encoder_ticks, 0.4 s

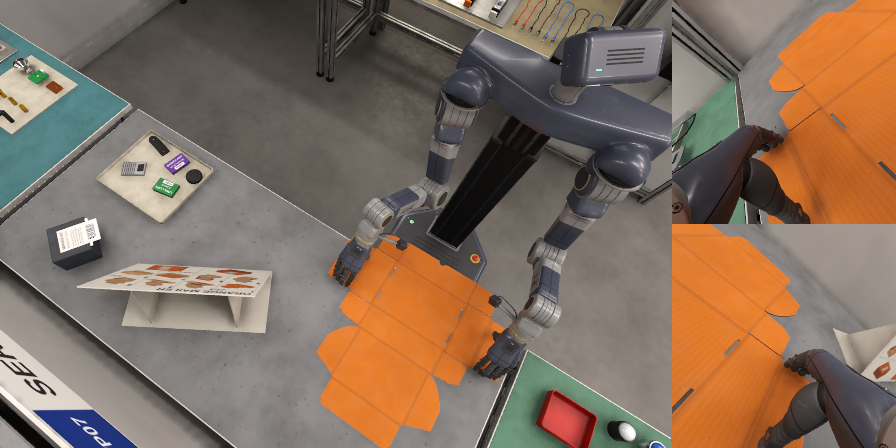R joints -24 25 38 97 -7 -85 -16, 520 -230 21, -9 -1 -100, 100 -1 -9, 96, tips 15 -12 123, 21 105 124, 4 108 125, -13 107 122, -28 104 102. L joints 22 22 -21 96 8 -85 1, 521 228 21, -9 0 -100, -100 0 9, 96, tips 15 12 123, 21 -106 124, 4 -107 125, -13 -107 122, -28 -104 102. Torso joints 600. Base. Camera 925 -118 1183, -39 -19 -90, -55 84 5
1777,2327,2475,3147,1965,1085,1861,96,15,-12,123,21,105,124,4,108,125,-13,107,122,-28,104,102,2295,2300,1813,3143,2135,1082,2060,96,15,12,123,21,-106,124,4,-107,125,-13,-107,122,-28,-104,102,600,0,0,2048

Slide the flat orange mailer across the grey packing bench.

1789,2348,2470,3159,1956,1040,1852,96,15,-12,123,21,106,125,4,101,126,-13,107,122,-28,104,102,2293,2319,1818,3157,2143,1039,2061,96,15,12,123,21,-106,124,4,-102,126,-13,-107,122,-28,-104,102,600,0,0,2048
